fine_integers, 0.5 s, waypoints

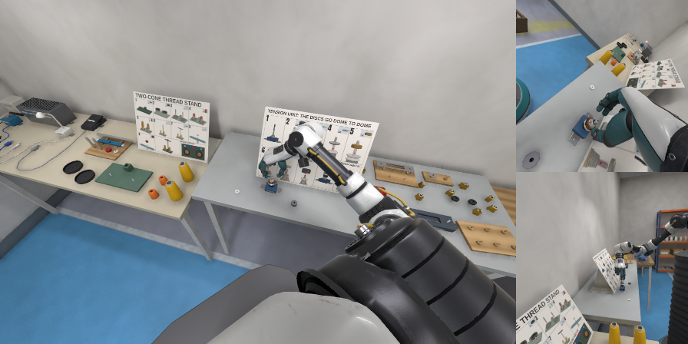R 432 -347 101, 0 0 -100, 62 79 0, 33, tips 15 23 125, 24 70 126, 6 70 126, -10 40 66, -21 39 59. Base. Head -32 50. Camera 57 -46 688, 54 -34 -77, -53 -85 0
43177,-34696,10062,10243,29698,19,3259,1549,2272,12453,2420,7045,12564,607,7017,12553,-979,4010,6572,-2136,3916,5934,0,0,0,-5596,8728

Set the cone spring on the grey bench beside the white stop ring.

43131,-34762,7461,10240,29692,20,3241,1536,2236,12454,2420,7040,12566,609,7012,12556,-983,4005,6587,-2099,3902,5922,2,-2,2,-5595,8727
